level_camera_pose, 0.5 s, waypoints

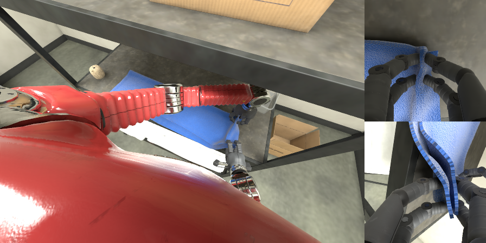R 237 612 162, 17 66 73, 1 -74 67, 0, tips 19 18 135, 18 32 147, -18 33 147, -18 23 130. L 306 608 322, 11 99 6, 88 -7 -47, 2, tips 18 5 146, 18 -13 145, -18 -17 146, -18 3 145. Head 25 63. Camera 1514, 0 89 45, 100 0 0
R559653290517566573501426567000t500500500i500500500m500500500r500500500 L576652330511599506588493453002t500500500i500500500m500500500r500500500 E500500

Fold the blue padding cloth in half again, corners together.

R557647294514567573483429568000t500507494i500466485m500464485r500511492 L574645333519598504587485452000t500471480i500541473m500541473r500462469
